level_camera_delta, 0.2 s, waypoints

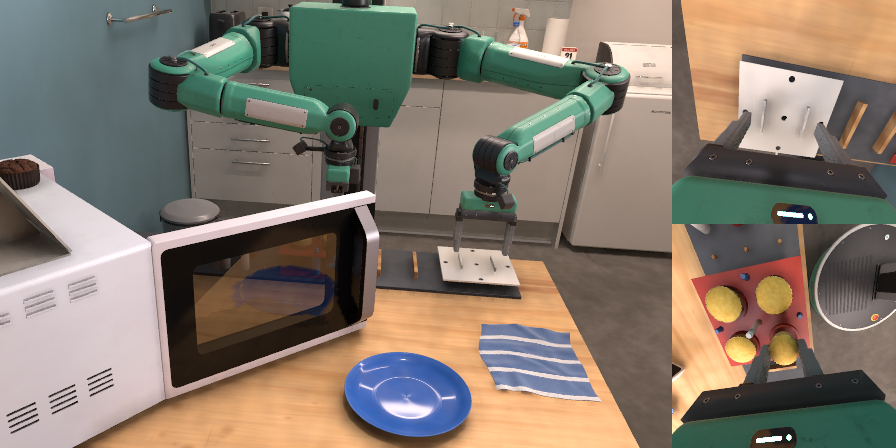R 25 520 1233, 0 100 0, 8 0 100, 40. L 338 558 1163, -1 100 -1, -100 -1 8, 94. Base. Camera 634, 2 41 91, 100 -4 0

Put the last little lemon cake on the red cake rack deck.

R500505500501499500498 L500500500 B500501500
